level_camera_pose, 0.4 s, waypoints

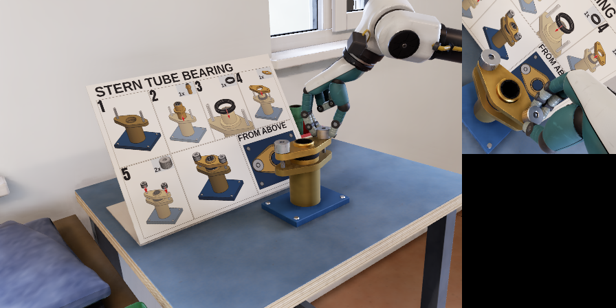R 159 241 750, 0 100 0, -83 0 56, 16, tips 21 31 123, 22 65 125, 5 58 124, -10 43 56, -22 42 51. Base. Camera 383, -3 34 94, 100 9 0
R540560438500600500417500556016t500500500i500500500m500500500r500500500l500500500 B500500500

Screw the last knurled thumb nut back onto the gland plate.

R539560437499600499437500577001t503547470i498471487m500479486
